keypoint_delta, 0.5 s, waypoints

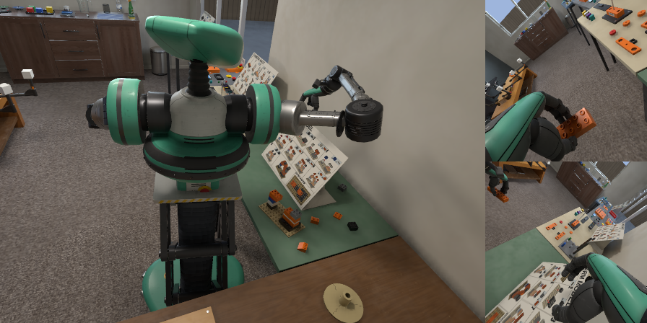R 337 532 1073, 4 100 -6, -55 7 83, 50, tips 15 14 125, 23 79 126, 6 79 125, -10 40 66, -21 39 59. L -190 750 1096, 0 100 0, 52 0 -86, 25, tips 15 -25 124, 23 -66 125, 5 -66 125, -10 -43 56, -22 -42 51. Base. Camera 884, 7 60 79, 99 -11 0

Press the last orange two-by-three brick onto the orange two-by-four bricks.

R506500503497500505502500497t500500500m500500500r499500500l499500500 L500500500492500512507500486t502470489i498515495m500516494r500500499l501500500 B500500505
